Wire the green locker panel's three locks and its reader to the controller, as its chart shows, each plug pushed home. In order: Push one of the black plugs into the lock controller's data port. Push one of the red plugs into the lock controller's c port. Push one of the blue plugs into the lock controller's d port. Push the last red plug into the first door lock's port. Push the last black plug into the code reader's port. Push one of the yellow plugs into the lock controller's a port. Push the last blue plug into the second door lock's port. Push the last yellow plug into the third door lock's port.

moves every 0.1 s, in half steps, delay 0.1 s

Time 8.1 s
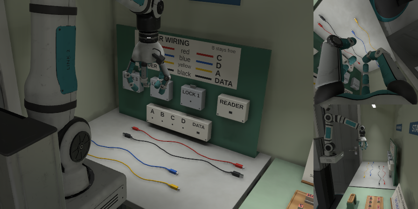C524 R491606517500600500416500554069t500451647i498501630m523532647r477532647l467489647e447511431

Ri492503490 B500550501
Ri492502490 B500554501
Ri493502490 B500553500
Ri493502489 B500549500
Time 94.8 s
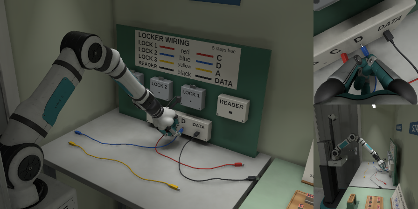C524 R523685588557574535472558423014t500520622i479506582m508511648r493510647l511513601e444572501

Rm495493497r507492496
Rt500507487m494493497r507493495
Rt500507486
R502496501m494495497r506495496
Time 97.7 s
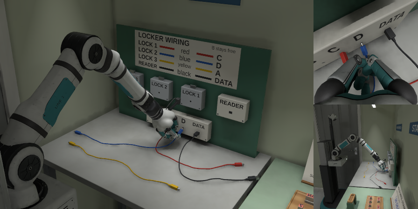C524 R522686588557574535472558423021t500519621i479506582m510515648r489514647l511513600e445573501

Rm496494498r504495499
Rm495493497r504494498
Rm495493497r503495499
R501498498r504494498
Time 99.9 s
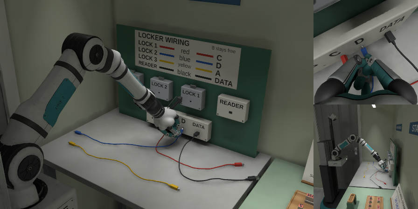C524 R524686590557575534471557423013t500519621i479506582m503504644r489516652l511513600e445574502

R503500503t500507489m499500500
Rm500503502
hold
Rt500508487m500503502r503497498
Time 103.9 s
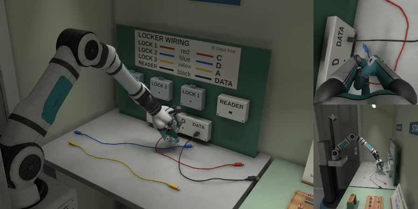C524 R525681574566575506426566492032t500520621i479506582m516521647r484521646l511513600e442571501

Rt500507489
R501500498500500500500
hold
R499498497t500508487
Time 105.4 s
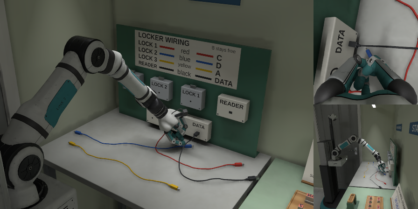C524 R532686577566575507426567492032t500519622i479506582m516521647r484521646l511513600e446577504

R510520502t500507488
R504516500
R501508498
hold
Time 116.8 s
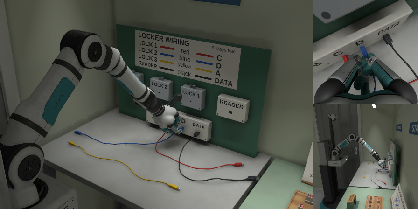C524 R524682589558573537474559424012t500520621i479506582m509508649r491506647l511513600e444571500

Rt500508487m504505500r496505500
Rt500508486m504505500r497506500
Rt500508484m503506500r498506500
Rt500508485m502506500r499507500
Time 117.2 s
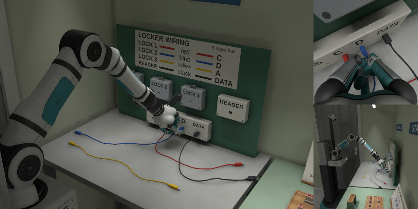C524 R523682588558573536474559424022t500519621i479506582m514515649r487512647l511513600e444571499

Rt500507489m502506500r499507500
Rm502506499r498506499
Rm502504499
Rt500507488m500501498
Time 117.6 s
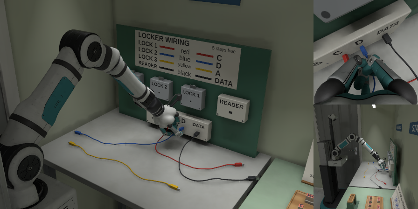C524 R523682588558573536474559424030t500520622i479506582m516521649r486519647l511513601e444571499

Rt500508487
Rt500508485
Rt500508484
R499494497t500508485
R491478496t500507488
R481460493t500507489
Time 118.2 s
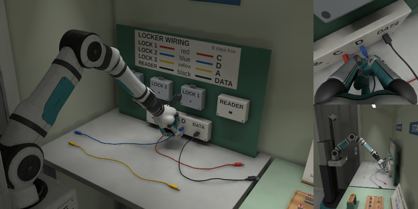C524 R523682588558573536474559424032t500520620i479506582m516521647r484521646l511513600e444571499

R471450480
R462446464
R457442440499502502500t500508487
R463446419501508503500t500508485
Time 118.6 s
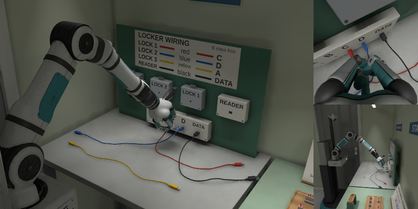C524 R516670583558573537474559424032t500519622i479506582m516521647r484521646l511513600e436559490

R506464412507522505500
R555488414512536509500
R581506418513544510500t500507488
R586514422513546510500t500507489
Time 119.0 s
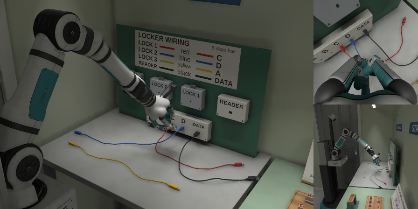C524 R521664564561574530457562435032t500520621i479506582m516521647r484521646l511513600e437554481

R587512426514546508500
R587508431515544506500
R588512429516544504500t500508487
R590516428518544503500t500508485
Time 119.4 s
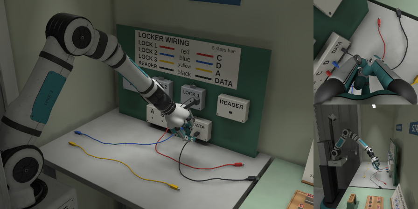C524 R537667550564575518437564457032t500519622i479506582m516521647r484521646l511513600e443556481

R592522435516542502500
R592526450514540501500
R586538484511528500500t500507488
R578548515507516498500t500507489
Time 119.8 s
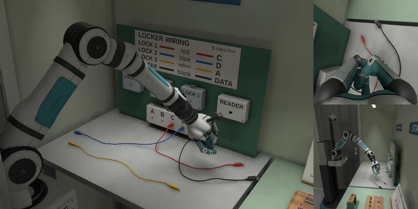C524 R561673535566575505426566491032t500520621i479506582m516521647r484521646l511513600e457566482

R554542525
R532526523
R511510515t500508487
R500502504t500508485
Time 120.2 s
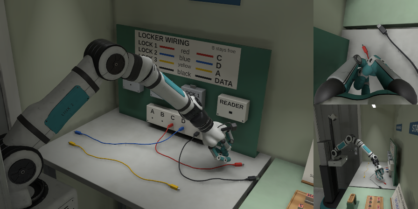C524 R572681540566575503425567496032t500519622i479506582m516521647r484521646l511513600e464576487

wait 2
Rt500507488
Rt500507489
hold
Rt500507488
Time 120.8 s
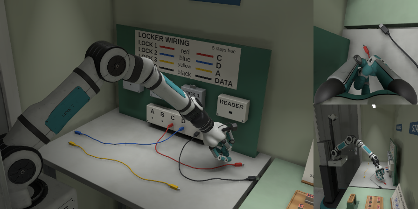C524 R571682540567574504426567495032t500520621i479506582m516521647r484521646l511513600e464576487

Rt500508487
Rt500508485
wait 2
R498496499t500507488
R497496501t500507489
hold
Rt500507488
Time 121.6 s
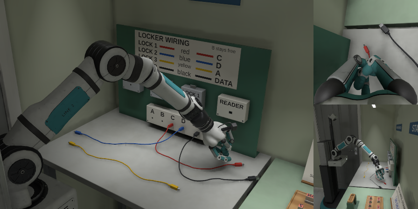C524 R571681541567574504426567495032t500519622i479506582m516521647r484521646l511513600e464576487

Rt500508487
Rt500508485
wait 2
Rt500507488
Rt500507489
hold
Rt500507488
Rt500508487
R507504498t500508485
R523514502
R532520506
R532522510500502500500t500507488
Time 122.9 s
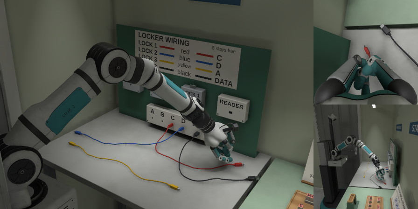C524 R575684541567574504426567495032t500520621i479506582m516521647r484521646l511513600e467580488

R526522510t500507489
R518524505
R511522500t500507488
R504518500t500508487
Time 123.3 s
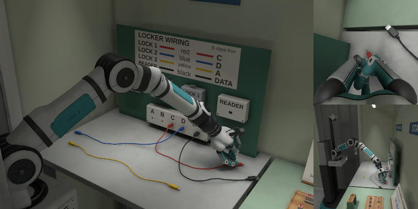C524 R580689543567575503426567496032t500520622i479506582m516521647r484521646l511513600e470586490

R500512500t500508485
hold
hold
Rt500507488
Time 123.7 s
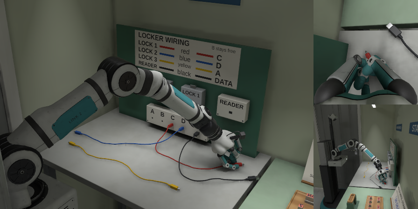C524 R580692543567574503426567496032t500520621i479506582m516521647r484521646l511513600e471588491

Rt500507489
Rm496495500r504495500
Rt500507488m494492497r506492497
Rt500508487m494491496r506492497
Rt500508485m493490494r507491495
Rm491491493r508492495
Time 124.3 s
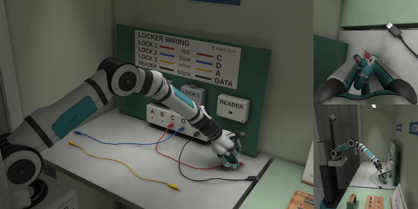C524 R580692543567574503426567496022t500519622i479506582m512514645r488514645l511513600e471588490

Rm489493493r510493494
Rt500507489m487495494r513495494
Rm486497494r514497494
Rr514498495
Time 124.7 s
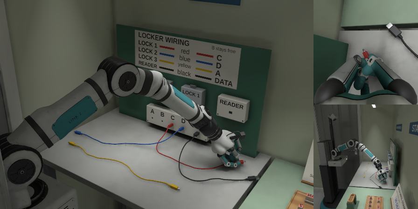C524 R580692543567574503426567496016t500520621i479506582m511509642r488509643l511513600e471588490

hold
hold
R499476497
R494456493
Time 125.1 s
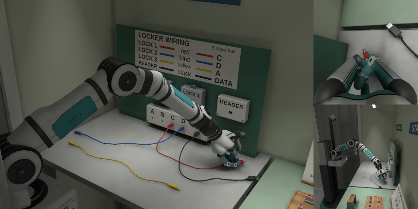C524 R580692543567574503426567496016t500519622i479506582m511509642r489509643l511513600e471588490

R477446465
R456446442498498499500
R437444458494488500500
R421446493486476499500
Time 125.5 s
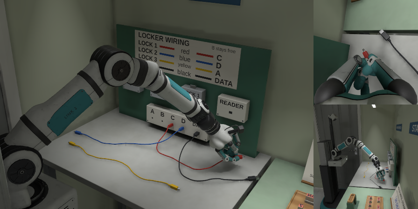C524 R576681537567574503426567495016t500520621i479506582m511509642r489509643l511513601e466576485

R414448529480468496500
R413450552475462497500
R414452565476460495500
R416454568477460493500
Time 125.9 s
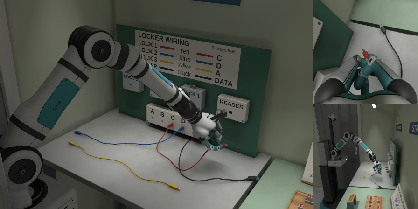C524 R558670541567573509432566469016t500519622i479506582m511509642r489509643l511513601e453563482

R418452567477460493500
R418450567478460491500
R417450564478460489500
R418452562480460490500
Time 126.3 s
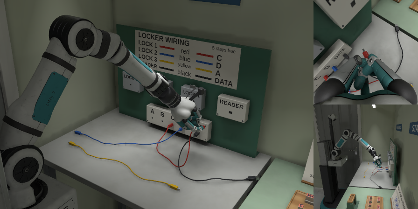C524 R540659557568571517450562439016t500520621i479506582m511509642r489509643l511513601e442557483

R434458565482464491500
R455464566484470492500
R486474563487482495500
R510482557492492499500
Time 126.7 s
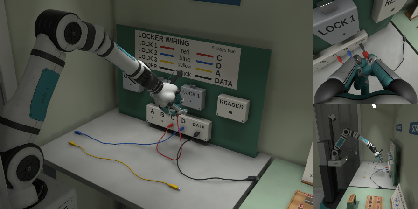C524 R525650572568569525474554420016t500519622i479506582m511509642r489509643l511513601e434554484

R519492546500494500500
R520498531505496498500
R512498513
R503498503
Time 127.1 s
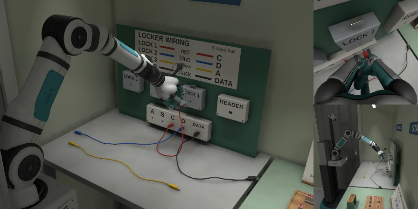C524 R528648583567569527479553418016t500520621i479506582m511509642r489509643l511513601e437559489

hold
hold
R501498496
hold
hold
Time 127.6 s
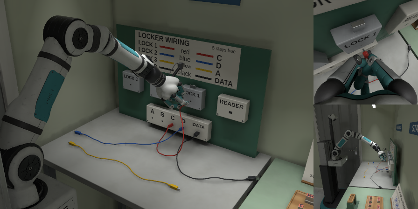C524 R528648584568568527479553418016t500519622i479506582m511509642r489509643l511513601e437559490

hold
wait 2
R504502501501498498500
R509504505503496499500
R510504508
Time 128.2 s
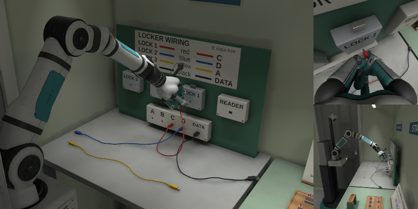C524 R529649584568568528480553418016t500519622i479506582m511509642r489509643l511513601e437559490

R506500507
R503498503
R503498503
R505498504
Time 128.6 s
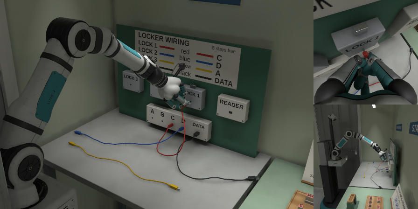C524 R530649586568568529481554418016t500520621i479506582m511509642r489508643l511513601e439561491

R504498506
R506498507
R506498507
hold
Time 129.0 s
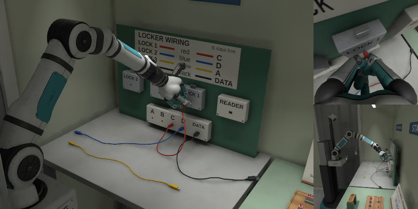C524 R531649587568568529481554418016t500519622i479506582m511510643r489509643l511513601e439562492

R505498504
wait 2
Rt500507489m503505500r497505500
hold
Rt500507488m504505500r496505500
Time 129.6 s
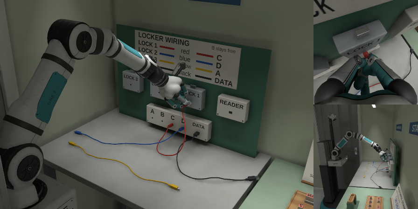C524 R531649588568568529481554418020t500520622i479506582m513513643r487511643l511513601e439562493

Rt500507487m504505499r496505499
Rt500508486m504505499r496505499
Rt500508484m504507501r497507501
Rt500508485m501504503r499505503
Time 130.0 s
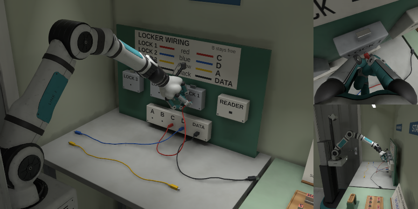C524 R532649588568568529481554418028t500519622i479506582m516517642r484516642l511513600e439562493

Rt500507488m498501502r502502502
Rt500507489m497499502r502500502
Rm498499502r501500502
Rm499500502
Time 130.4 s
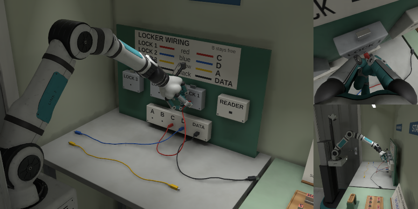C524 R532649588568568529481554418032t500520621i479506582m516521644r484521645l511513600e439562493

Rt500508486
R500498496t500508485
R492498488
R486500482t500507489
R482498480
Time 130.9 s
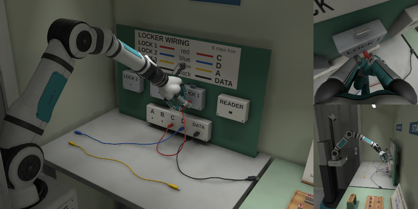C524 R530649587567568529481554418032t500520621i479506582m516521646r484521646l511513600e439561492

R485498483
R492498488t500507488
Rt500508487
Rt500508485
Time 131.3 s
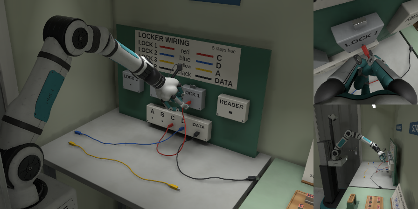C524 R528649584568568529481554418032t500519622i479506582m516521646r484521646l511513600e437559490

Rt500508484
R501498498t500508485
Rt500507488
Rt500507489m496495501r504496501
hold
Rr504495501
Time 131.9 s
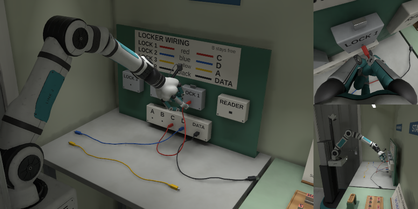C524 R528649584568568529481554418028t500520621i479506582m513518647r486519647l511513600e437559490

Rt500508487m496495500r504495500
Rt500508486m496495500r504495500
Rt500508484m496495500r504495500
Rt500508485m496495500r504495500
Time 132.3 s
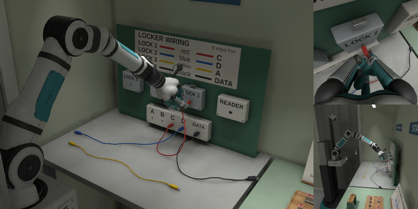C524 R528649584568568529481554418021t500519621i479506582m511515648r489514648l511513600e437559490

Rt500507488r505494498
Rt500507489m495495499r506492497
Rm494494497r507491495
Rr508491495
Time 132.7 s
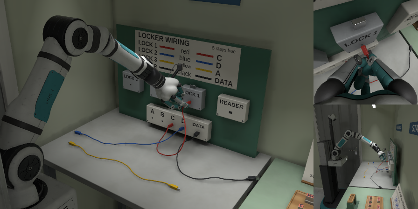C524 R528649584568568529481554418017t500520621i479506582m510512650r491510648l511513600e437559490

Rt500508487r510492493
Rt500508486r509495495
R502496501t500508484r507497496
R505492504t500508485r504501499
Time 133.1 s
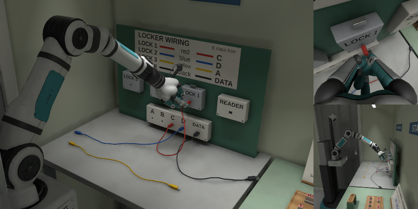C524 R528649584567568529481554418012t500520621i479506582m510511649r494504645l511513600e437559490

R507492505t500507489m494494497r504502500
R507494505
R509498505
R510498508
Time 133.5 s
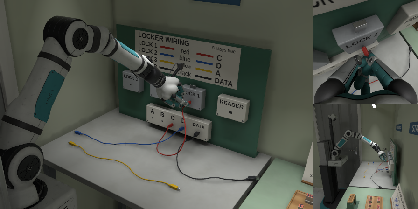C524 R528649585567568528480554418014t500520622i479506582m510511650r493509647l511513600e437560490

R513498511t500508487
R514498514t500508485r505496497
R514498514r505495497
R515500512
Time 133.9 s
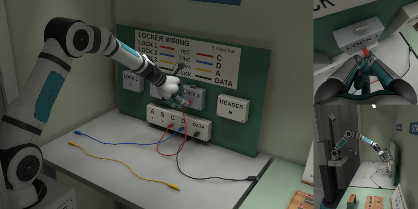C524 R529648586567569528480553418019t500520621i479506582m509515651r493513648l511513600e438561491

Rt500507489
hold
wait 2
R513498511
R514496514
